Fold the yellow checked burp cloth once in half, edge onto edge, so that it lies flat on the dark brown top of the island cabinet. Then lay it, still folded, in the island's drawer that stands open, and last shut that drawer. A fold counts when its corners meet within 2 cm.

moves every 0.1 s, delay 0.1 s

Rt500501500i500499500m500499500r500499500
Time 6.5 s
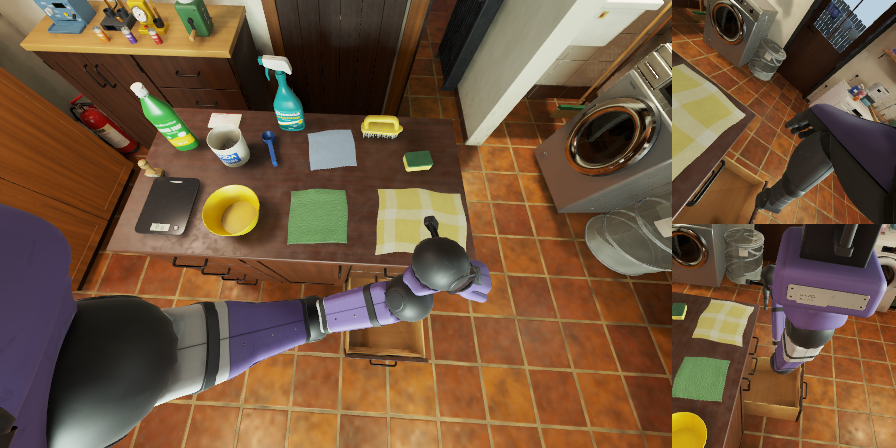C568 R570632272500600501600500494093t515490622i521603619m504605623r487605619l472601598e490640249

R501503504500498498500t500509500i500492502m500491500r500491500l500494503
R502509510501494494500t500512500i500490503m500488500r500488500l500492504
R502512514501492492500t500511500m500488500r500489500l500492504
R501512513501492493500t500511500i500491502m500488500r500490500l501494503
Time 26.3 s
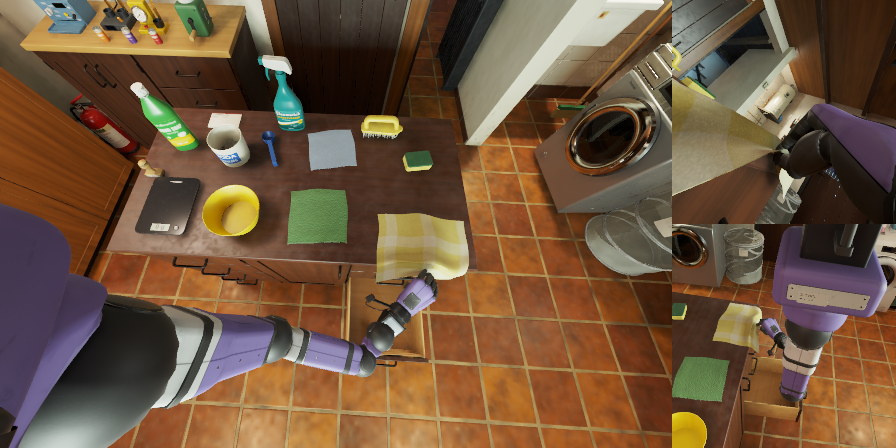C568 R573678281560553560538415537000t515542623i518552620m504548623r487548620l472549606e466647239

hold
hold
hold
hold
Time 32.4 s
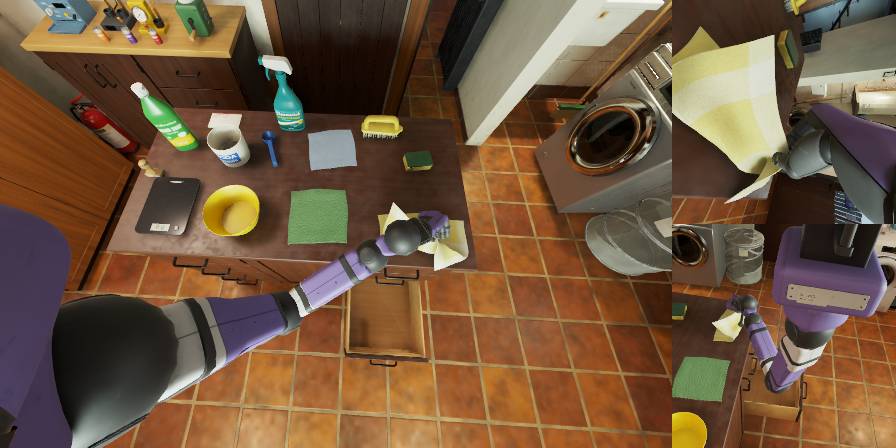C568 R576659303557580479537498593000t516541623i518552620m504548623r487548620l472549606e471646250

R498502479517501500500
R498505476519501500500
R498506475521501500500
R497507475520501500500
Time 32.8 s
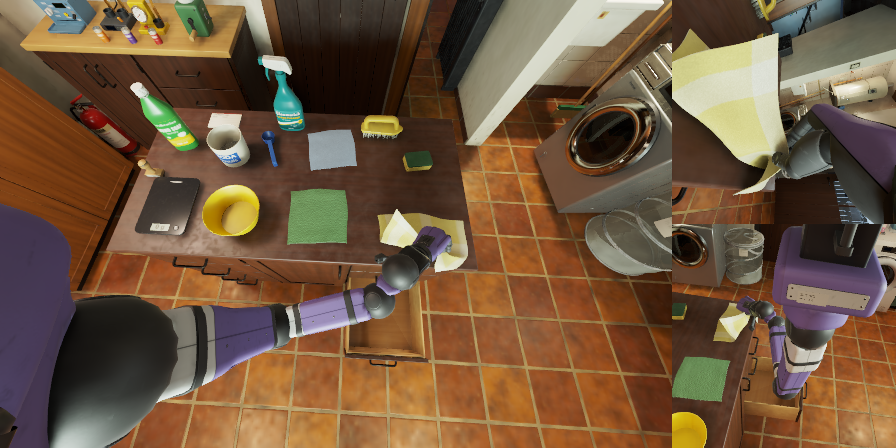C568 R575660296557582496539477589000t516541623i518552620m504548623r487548620l472549606e467647245

R498506478518501499500
R499504484514501499500
R499503489510501500500
R500501495
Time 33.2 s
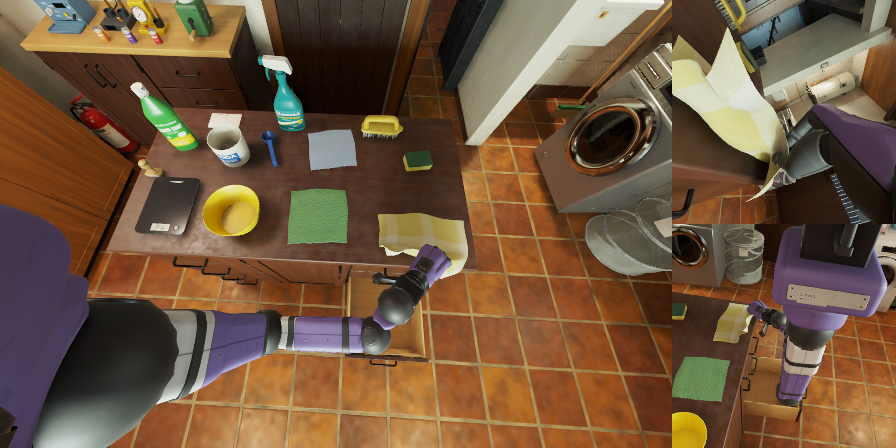C568 R574662288558580515540457581000t516541623i518552620m504548623r487548620l472549606e462648242

R500500498
hold
hold
hold
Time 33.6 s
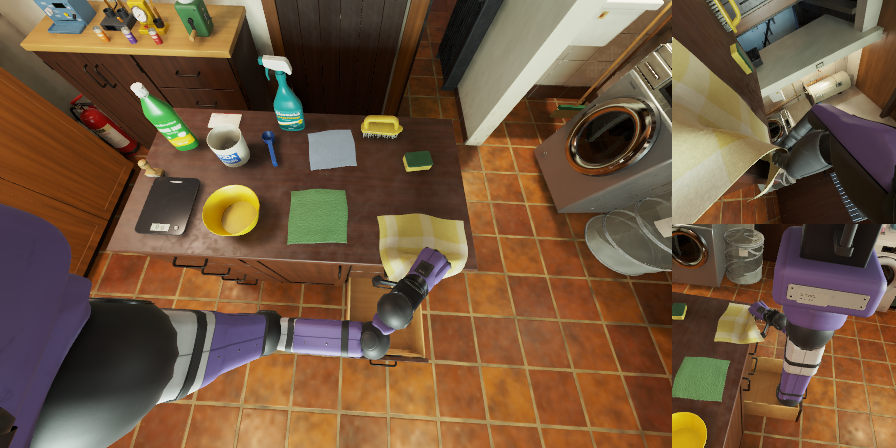C568 R574662287558580516540455580000t516541623i518552620m504548623r487548620l472549606e462648242

hold
hold
hold
hold
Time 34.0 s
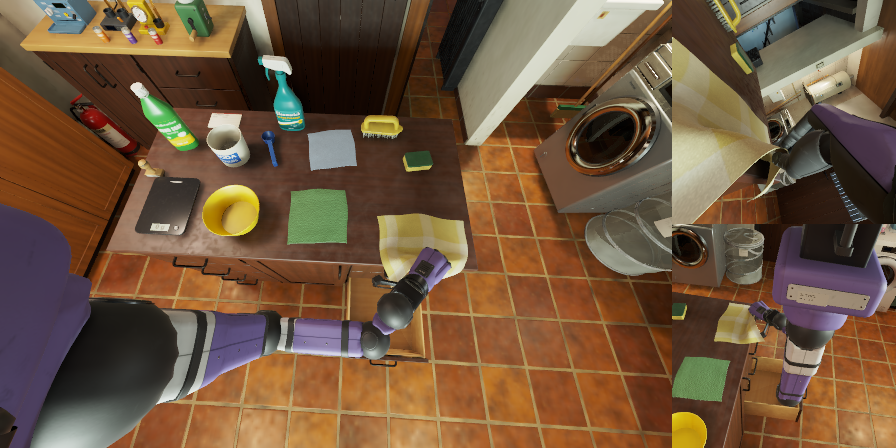C568 R574662287558580516540455580000t516541623i518552620m504548623r487548620l472549606e462648242

hold
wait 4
R500503496504499499500
R499506492509499498500
R498511487515499497500
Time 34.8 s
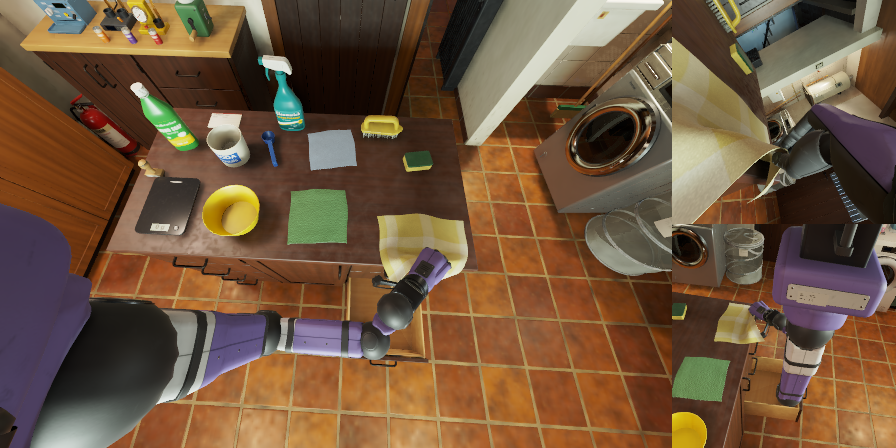C568 R574662287558579518539453579000t516541623i518552620m504548623r487548620l472549606e461648241

R498514485519498495500
R498517483521498494500
R498518484522498494500
R498519486522498493500
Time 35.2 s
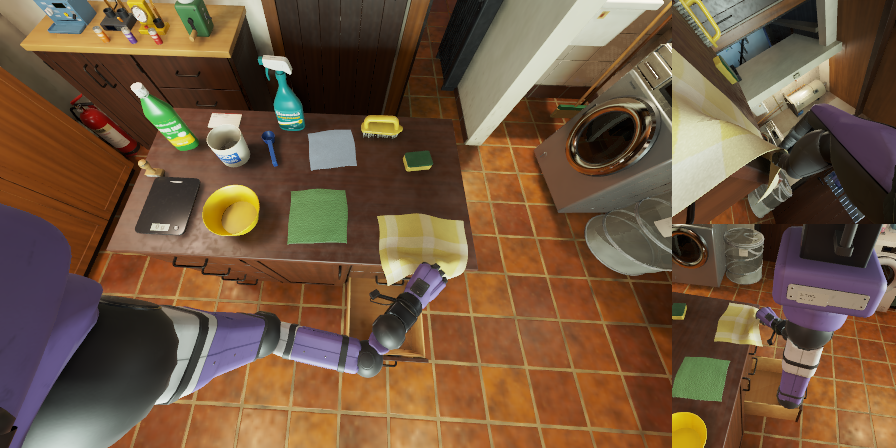C568 R574667281562568538534433566000t516541623i518552620m504548623r487548620l472549606e460648241

R499519487521499492500
R499518491517499493500
R499515495512499495500
R500511501507500497500
